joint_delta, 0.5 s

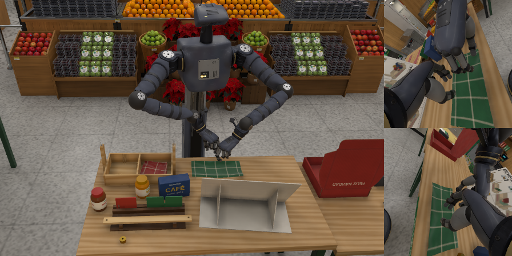R joints 74 42 -117 123 18 -43 63, 390 -59 99, 5 1 -100, 63 78 4, 31, tips 15 24 124, 24 69 126, 7 69 125, -10 40 66, -21 39 60. L joints 67 29 -98 94 76 -34 -16, 472 -18 97, 4 -4 -100, -17 98 -5, 31, tips 15 -24 124, 23 -70 125, 6 -70 125, -10 -41 66, -21 -39 59. Torso joints 851. Base. Camera 1767 -610 1231, -79 25 -56, 29 96 2

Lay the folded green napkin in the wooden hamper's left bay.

R652408381423705703311500t500499500m500501500r500500499l500500500 L517397533338751365139501t500500500i501499500r500500500l500500499 T499 B500500500
